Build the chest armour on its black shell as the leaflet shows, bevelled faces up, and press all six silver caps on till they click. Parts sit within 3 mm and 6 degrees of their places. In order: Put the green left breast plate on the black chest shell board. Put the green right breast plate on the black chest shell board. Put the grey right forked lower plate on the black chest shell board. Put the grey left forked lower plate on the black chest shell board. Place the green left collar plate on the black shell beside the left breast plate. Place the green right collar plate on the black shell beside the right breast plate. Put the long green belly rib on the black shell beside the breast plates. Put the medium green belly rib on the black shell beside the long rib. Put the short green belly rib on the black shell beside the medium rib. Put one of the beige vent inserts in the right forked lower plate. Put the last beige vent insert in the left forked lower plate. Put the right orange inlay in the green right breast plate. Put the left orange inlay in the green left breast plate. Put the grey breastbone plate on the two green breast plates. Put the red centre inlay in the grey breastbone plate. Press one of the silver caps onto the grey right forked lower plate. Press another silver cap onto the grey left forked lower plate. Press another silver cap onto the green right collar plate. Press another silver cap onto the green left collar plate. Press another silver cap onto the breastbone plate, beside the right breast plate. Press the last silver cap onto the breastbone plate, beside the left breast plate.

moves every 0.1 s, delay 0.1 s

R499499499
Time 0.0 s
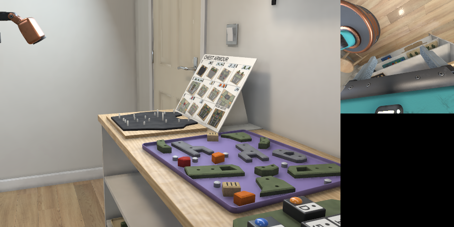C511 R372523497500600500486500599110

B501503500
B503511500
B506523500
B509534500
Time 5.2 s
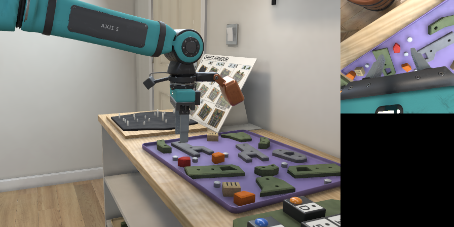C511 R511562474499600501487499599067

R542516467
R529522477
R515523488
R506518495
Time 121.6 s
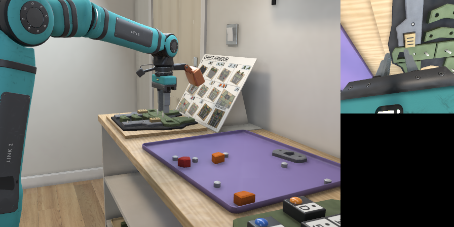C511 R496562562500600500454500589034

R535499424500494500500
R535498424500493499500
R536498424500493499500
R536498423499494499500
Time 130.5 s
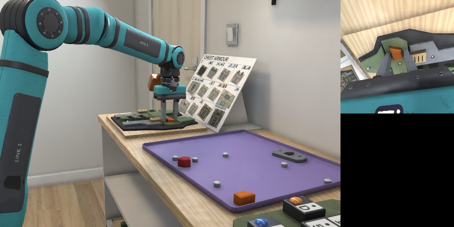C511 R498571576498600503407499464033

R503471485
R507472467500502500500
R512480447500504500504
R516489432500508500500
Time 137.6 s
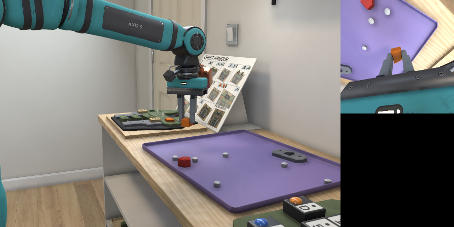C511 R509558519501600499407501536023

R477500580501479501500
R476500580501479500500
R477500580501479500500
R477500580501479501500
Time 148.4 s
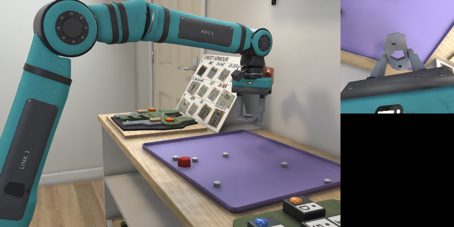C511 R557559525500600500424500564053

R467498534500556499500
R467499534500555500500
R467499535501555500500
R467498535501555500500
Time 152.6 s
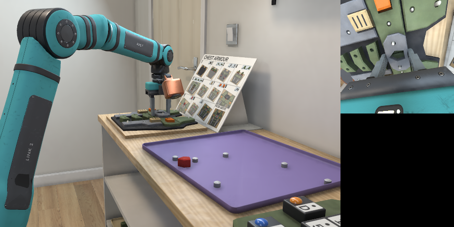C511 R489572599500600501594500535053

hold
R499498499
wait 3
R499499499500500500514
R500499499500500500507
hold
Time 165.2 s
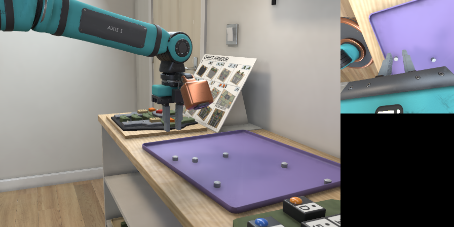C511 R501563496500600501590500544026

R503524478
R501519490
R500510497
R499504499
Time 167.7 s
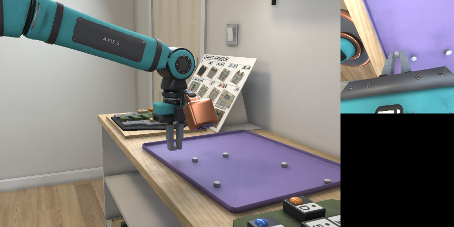C511 R501568490500600500589500545015

R466480563500496501500
R463490570500495501500
R461497572501495501500
R461499573501495501500
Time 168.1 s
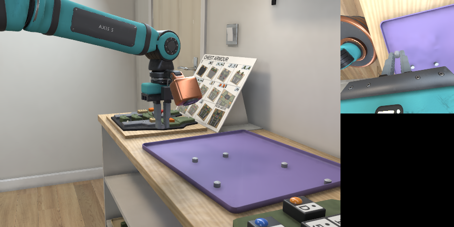C511 R490561512501600499588500548015

R461500573501495501500
R461500573501494501500
R460500572501494500500
R460500571501495500500
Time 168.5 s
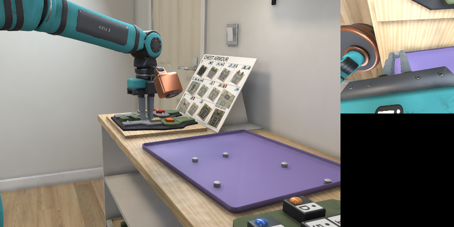C511 R476561538500600499584500554015

R462501569501496501500
R466503564501497501500
R472509552
R478514539
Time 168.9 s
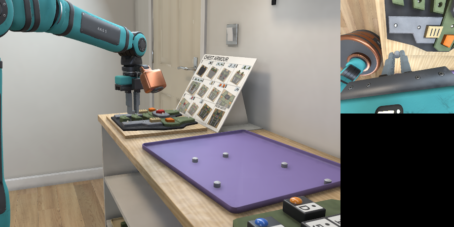C511 R464562561500600499582500558015

R486517523
R493516510
hold
R499504499
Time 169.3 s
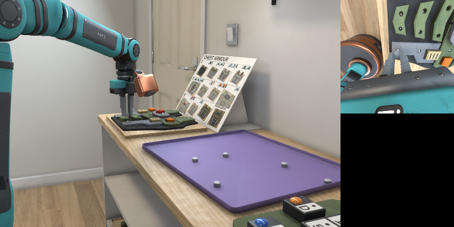C511 R459567570500600500581500558015

hold
hold
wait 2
R500500500
R501502500
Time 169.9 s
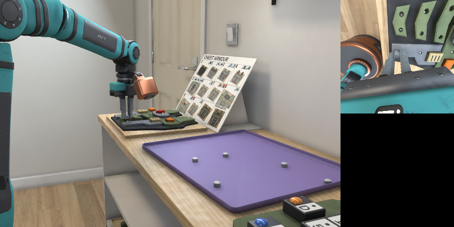C511 R459568569500600500581500558015

R501504500
R500505500
R499505499
R499505499
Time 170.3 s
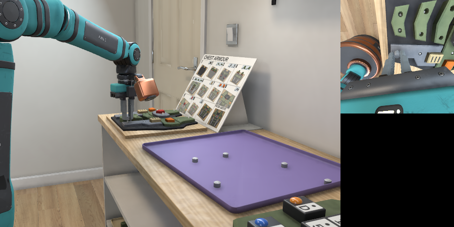C511 R460570570500600500581500558015

R499505499
R499506499
R499506499
R499506499
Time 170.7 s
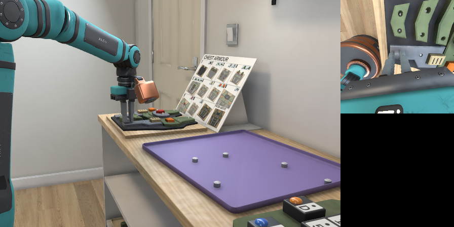C511 R460572570500600500582500558015

hold
R498505500500499500500
R498503500
R498501500
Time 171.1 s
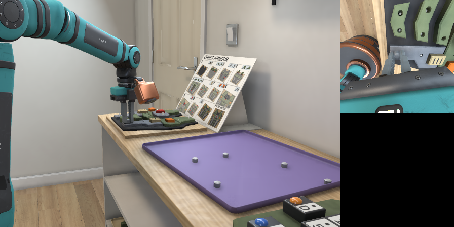C511 R460572570500600500581500558015

R498498500
R498496500
hold
R499496499
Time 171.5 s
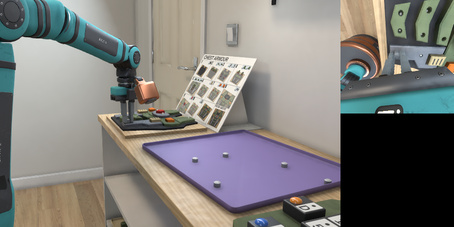C511 R460572570500600500581500559015

hold
hold
R499499499
hold
R499498499
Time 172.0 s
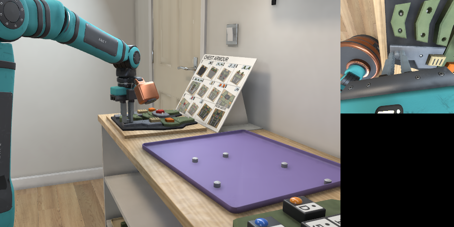C511 R460572570500600500581500559015

hold
R499498499500500500514
R499498499500500500512
hold
hold
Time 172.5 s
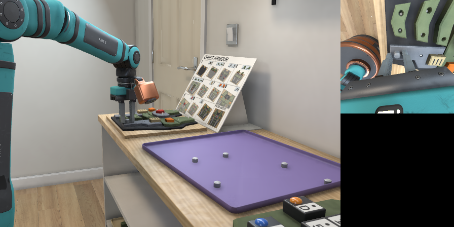C511 R460572570500600500581500559027

R500496499
R500488499
R502479495
R506473488
R515473475
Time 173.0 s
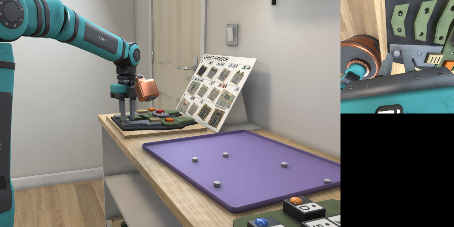C511 R460568569500600500581500559027

R526481459
R535490446500500500503
R539496438
R541499435500500500496
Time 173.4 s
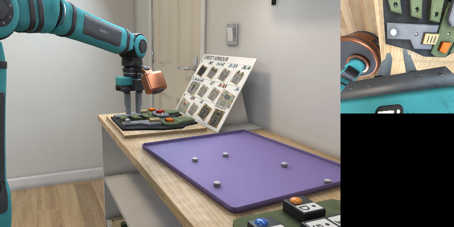C511 R470562555500600500581500559030

R542499434
R542499434
R542499434
R542499434
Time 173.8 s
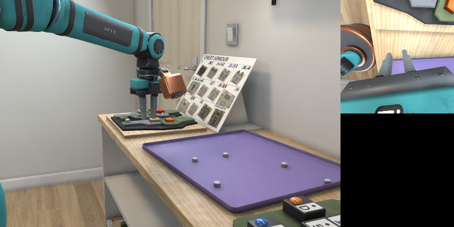C511 R484562533499600501581500559026

R542499434
R542500434
R542500433
R541501435
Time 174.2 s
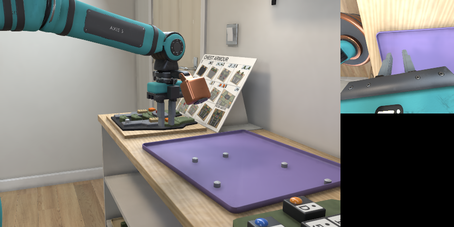C511 R499562510499600501581500559026

R539504440
R533511448499499499500
R525518461
R516522474
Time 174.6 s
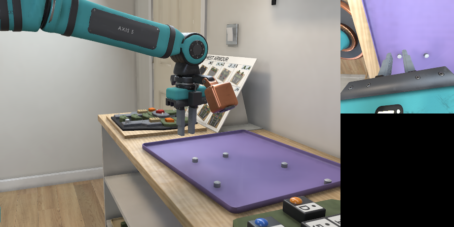C511 R512564490499600501581500559026

R508521487
R503515494
R500508498
hold
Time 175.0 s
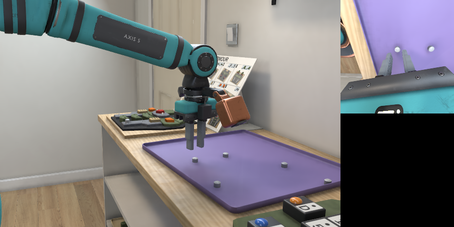C511 R516571485499600500580500560026

hold
hold
R499503499
R499509499
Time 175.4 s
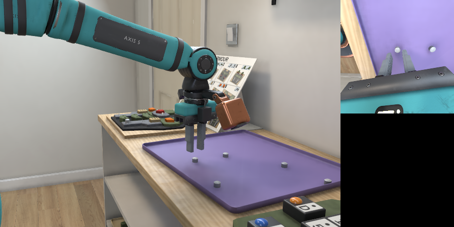C511 R516572485500600500580500559026

R499515499500501500500
R500517499
R500515499
R499511499
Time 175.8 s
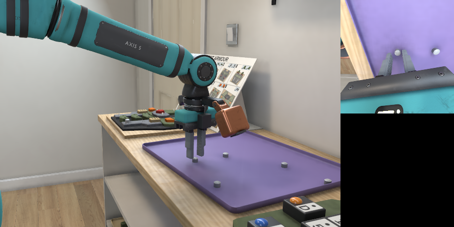C511 R516578485500600500581500559026

R499506499
R499502499500500499481
hold
hold
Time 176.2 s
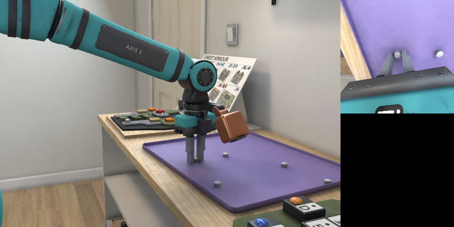C511 R516580485500600500581500559015

hold
R499498500
R499491500
R499481500
R497466504
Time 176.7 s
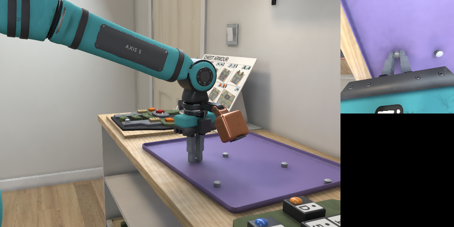C511 R516578485500600500581500559015

R493456511
R482457528
R471465546
R463479561
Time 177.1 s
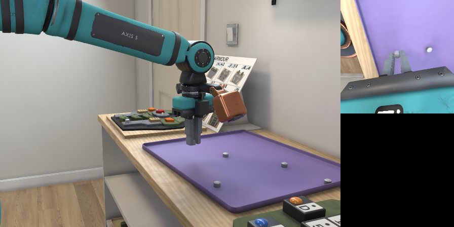C511 R512565491501600500581499559015

R459490568
R459497570
R458499570
R457500570
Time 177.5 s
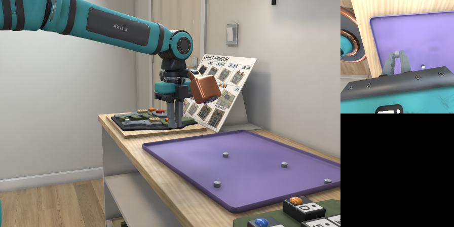C511 R499561514501600499581500559015

R457500570
R457500571
R458500570
R458499570
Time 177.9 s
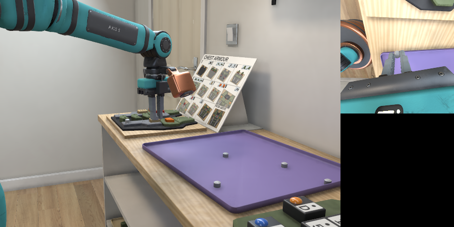C511 R484561539501600499581500559015

R458499570
R458499570
R457500570501500501500
R457500570
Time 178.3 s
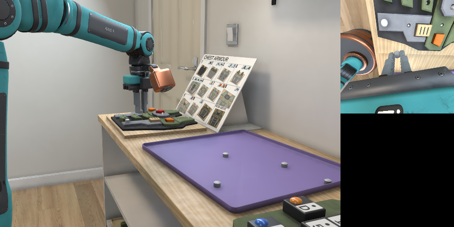C511 R470561564501600499581500559015

R458500570
R460501567
R463504562
R469509550
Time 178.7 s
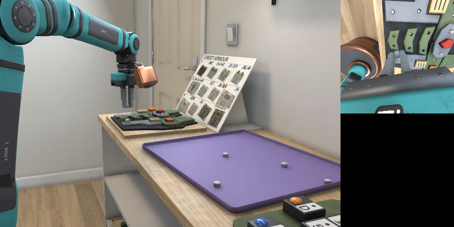C511 R455561588501600499581500559015

R477514538
R486516522
R493515510
R498509502
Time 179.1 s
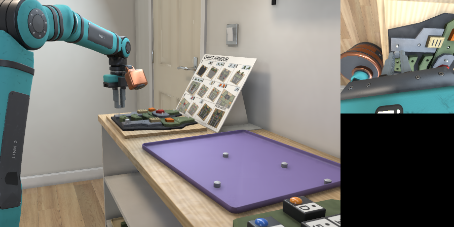C511 R448566601500600500581500559015

hold
hold
hold
R499499499
R499501500
